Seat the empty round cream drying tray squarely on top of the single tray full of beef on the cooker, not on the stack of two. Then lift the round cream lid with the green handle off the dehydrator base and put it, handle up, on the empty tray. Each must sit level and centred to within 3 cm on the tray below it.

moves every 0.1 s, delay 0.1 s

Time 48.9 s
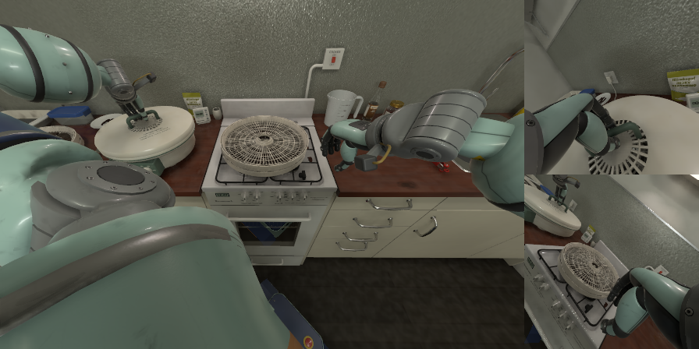C547 R541572330504597524468479592033t515523624i521571625m504571626r488572621e606533238 L388580401497597525576518437004t516464624i521444626m504446625r487444621e381510296

Lt500496500
Lt501493497i500506498m501502498r500501500
Lt503478490i499515494m501507496r500503499
Lt504471485i499518492m501509495r501504499
L499495499
L498488499t503477488i498517492r500503499
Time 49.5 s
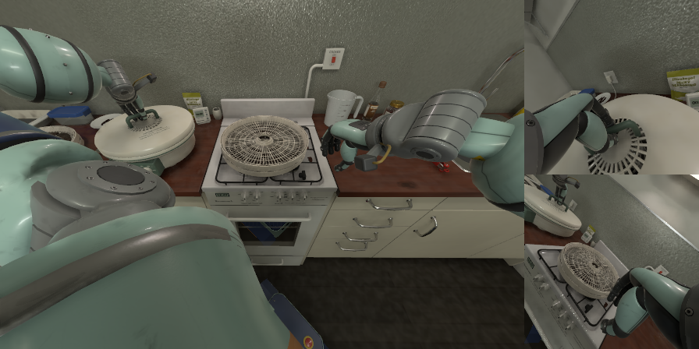C547 R541572330504597524468479592033t515523624i521571625m504571626r488572621e606533238 L388580401497597525576518437000t516456622i521447624m504451624r488444621e381510296

L497481498t503477488i497517492m501507496
L496476498500500500500t504476487
L497476497500500499500t504474485i496518491m500508496r500502499
L498480498t506470481i500523488m500509495
L499487499500500499500r501502499
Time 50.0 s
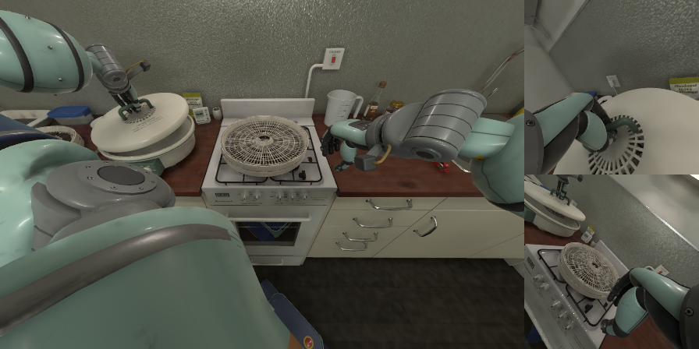C547 R541572330504597524468479592033t515523624i521571625m504571626r488572621e606533238 L387572401498597525576518438000t514453621i518446625m505452623r488446620e381508293

Lt507470481i500524488
L499497499i498524488m502508496
L499498499m502509495r500501500
hold
L503498499i498525487
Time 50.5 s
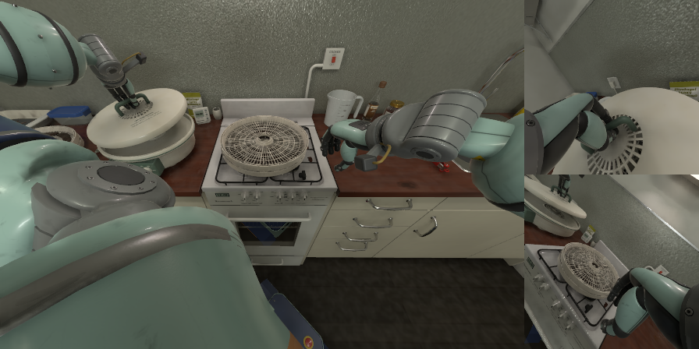C547 R541572330504597524468479592033t515523624i521571625m504571626r488572621e606533238 L387569401499597525576517438000t515451620i521446625m505453623r488448619e381507292

L511499499500501501500r500501500
L521499498499502501500
L531498497499503501500r500501500
L540497497499504501500
L547498497499504501500
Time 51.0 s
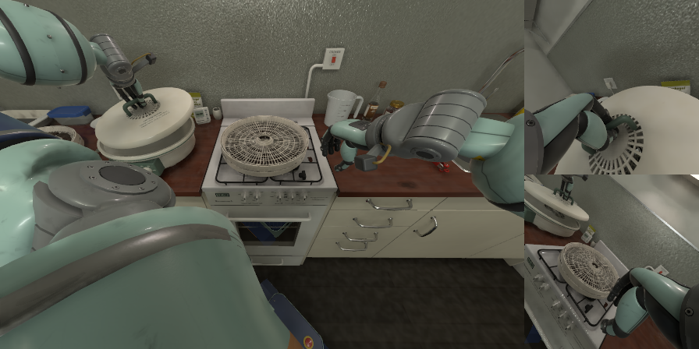C547 R541572330504597524468479592033t515523624i521571625m504571626r488572621e606533238 L395569401498597524574517435000t516451620i521446625m507453623r488448619e382507295

L550500496499504502500r500502500
L550501495499505502500
L550500495499505501500
L551498495499504501500i498526486r501502499
L552498496498504501500
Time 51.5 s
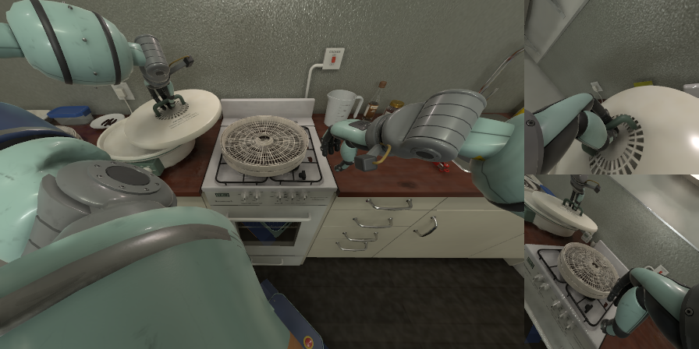C547 R541572330504597524468479592033t515523624i521571625m504571626r488572621e606532238 L422569399497597522568518429000t517451620i521446625m507453623r488450620e385509305

L553499497498505502500
L552500498499505502500r500501500
L551502498499505501500
L547501497499505501500
L544500497499504501500r500502499e542583551
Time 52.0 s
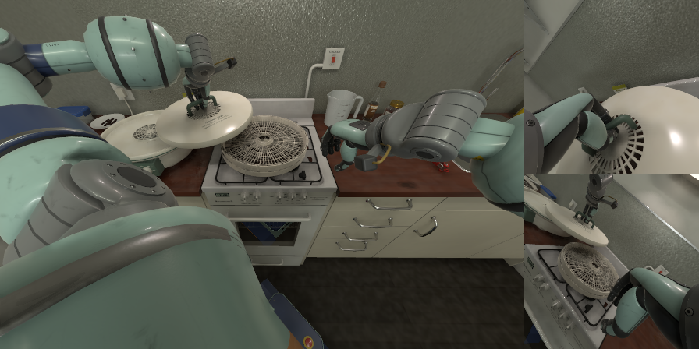C547 R541572330504597524468479592033t515523624i521571625m504571626r488572621e606532238 L451569398496598520562518424000t516451620i521446625m507453623r488450620e393522325

L541500497499504501500e548579544
L535500498e547555534
L528498499500503501500e539526525
L523497499i498527486e530507519
L524499498500503501500e530500518
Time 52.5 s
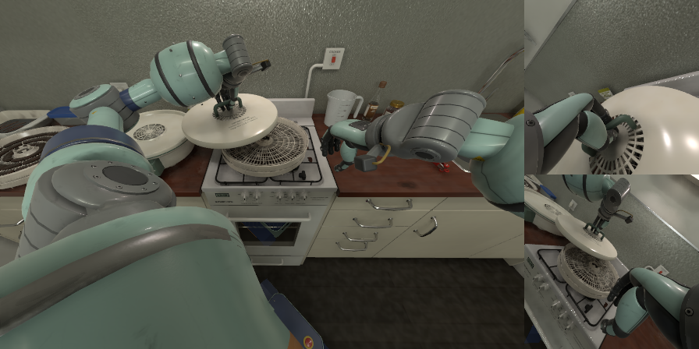C547 R541573330504597524468479592033t515523624i521571625m504571626r488572621e606533238 L472570397495598517557517420000t516451620i521446625m507453623r488451619e409547341

L534504497500504501500e537501520
L544509497500504501500e545501522
L547514497499504501500e550505521
L541516497499504501500e545509516
L529517496i498527485
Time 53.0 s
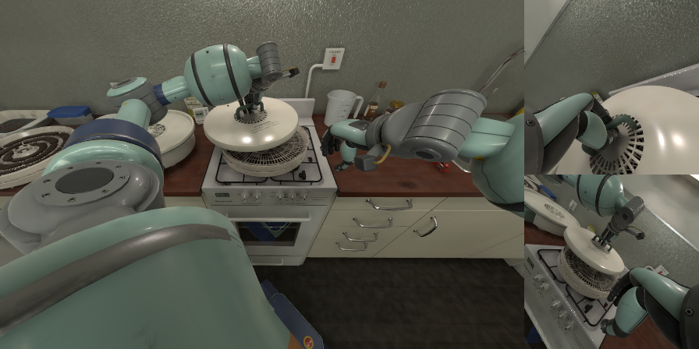C547 R541572330504597524468479592033t515523624i521571625m504571626r488572621e606532238 L492574397493598517551518416000t517451620i521446625m507453623r488451619e425545349

L517513497500502500500
L506508498
hold
L499499499500500499500
hold
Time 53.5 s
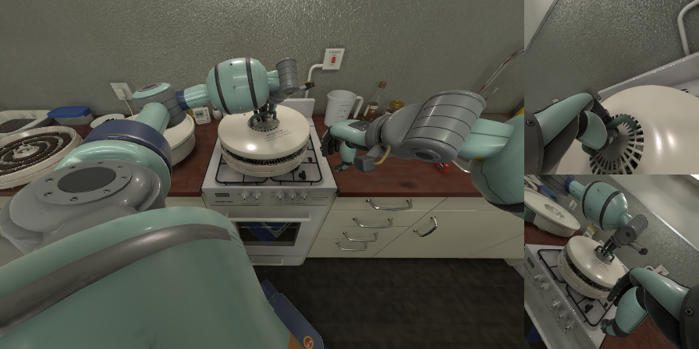C547 R541573330504597524468479592033t515523624i521571625m504571626r488572621e606533238 L501581396493598517548518414000t516451620i521446625m507453623r488451619e433549351

L499499498
L499505498499500500500
L499511498498500500500
L499513499
L499510499
